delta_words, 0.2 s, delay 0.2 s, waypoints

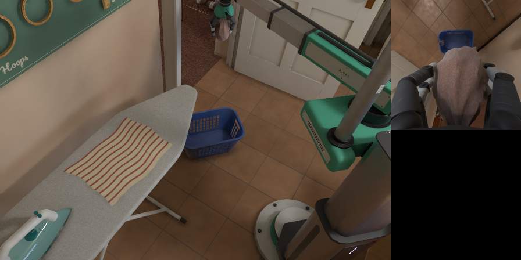R 171 1028 1465, 0 100 0, -97 0 -25, 72, tips 18 -41 148, 18 47 149, -18 39 149, -18 -54 150. Camera 2054, 3 79 61, 100 -3 0

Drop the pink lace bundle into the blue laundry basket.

R down 20 tipaway 0 close 15t500503500i500487500m500494500r500513502
